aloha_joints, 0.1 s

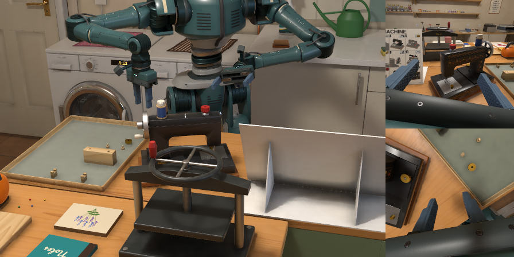R joints 65 84 -69 122 -95 87 -79, 350 -369 183, 1 0 -100, -89 -45 -1, 47. L joints 65 27 -106 124 -34 -63 -95, 414 -72 229, 76 -64 -6, -64 -74 -21, 110. Torso joints 505. Base. Camera 2088 -742 888, -87 27 -42, 31 95 -3
[1.136, 0.474, -1.843, 2.173, -0.598, -1.091, -1.656, 1.00, 1.133, 1.466, -1.211, 2.127, -1.651, 1.526, -1.380, 0.43, 0.505, 0.000, 0.000, 0.000]

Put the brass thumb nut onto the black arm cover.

[1.135, 0.473, -1.843, 2.172, -0.597, -1.092, -1.657, 1.00, 1.065, 1.551, -1.255, 2.147, -1.685, 1.412, -1.571, 0.39, 0.505, 0.000, 0.000, 0.000]
